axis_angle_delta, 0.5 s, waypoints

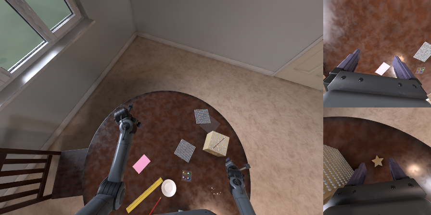R 147 -535 60, 27 -46 -85, -87 -50 0, 66. L 467 165 252, 3 -8 -100, -40 -91 6, 94. Base. Camera 219 -6 1065, 40 -4 -91, -10 -100 0

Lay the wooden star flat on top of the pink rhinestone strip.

right position: 1.5 -2.6 -4.0; rotation: -0.02 0.08 1.00 0.5
left position: 0.0 0.0 0.0
base: 0.0 0.0 0.0
